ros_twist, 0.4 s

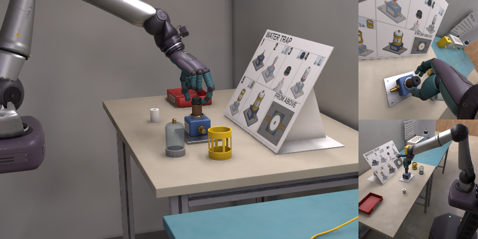R 582 1 113, 0 2 -100, 70 -72 -1, 41, tips 15 19 124, 24 75 125, 6 75 125, -10 40 66, -22 39 59. Base. Camera 137 -1566 494, 23 94 -26, 97 -25 -3

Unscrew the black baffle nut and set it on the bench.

twist: {linear: {x: -0.001, y: 0.000, z: -0.001}, angular: {x: 0.00, y: -0.01, z: -1.56}}
gripper: {position: 0.041}
thumb: {thumb_x: 0.000, thumb_y: 0.000, thumb_z: 0.000}
index: {index_x: 0.000, index_y: 0.000, index_z: 0.000}
middle: {middle_x: 0.000, middle_y: 0.000, middle_z: 0.000}
ring: {ring_x: 0.000, ring_y: 0.000, ring_z: 0.000}
little: {little_x: 0.000, little_y: 0.000, little_z: 0.000}
cmd_vel: {linear: {x: 0.000, y: 0.000}, angular: {z: 0.000}}
